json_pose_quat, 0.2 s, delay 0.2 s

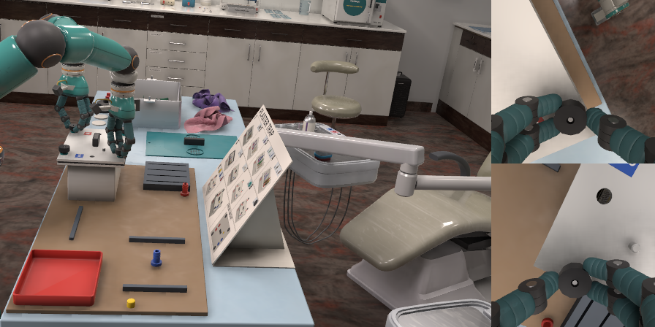R 474 49 151, 0 1 -100, -50 87 1, 19, tips 0 -19 145, 12 16 146, -12 18 147. L 329 221 151, 0 0 -100, -87 49 0, 18, tips 0 18 145, 12 -17 146, -12 -17 147. Base. Camera 571 -1431 720, 14 92 -37, 99 -11 10
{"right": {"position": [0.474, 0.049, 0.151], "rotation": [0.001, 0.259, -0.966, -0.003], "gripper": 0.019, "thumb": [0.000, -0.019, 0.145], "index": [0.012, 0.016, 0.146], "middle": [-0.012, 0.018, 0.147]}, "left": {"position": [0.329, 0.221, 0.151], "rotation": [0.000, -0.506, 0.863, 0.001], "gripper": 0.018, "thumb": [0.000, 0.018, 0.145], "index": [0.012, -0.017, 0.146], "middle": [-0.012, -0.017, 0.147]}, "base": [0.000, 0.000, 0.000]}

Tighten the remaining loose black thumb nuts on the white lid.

{"right": {"position": [0.475, 0.048, 0.151], "rotation": [0.000, 0.262, -0.965, -0.002], "gripper": 0.031, "thumb": [0.000, -0.026, 0.145], "index": [0.012, 0.024, 0.146], "middle": [-0.012, 0.026, 0.147]}, "left": {"rotation": [-0.001, -0.508, 0.862, 0.003], "gripper": 0.031, "thumb": [0.000, 0.026, 0.145], "index": [0.012, -0.025, 0.146], "middle": [-0.012, -0.025, 0.147]}}
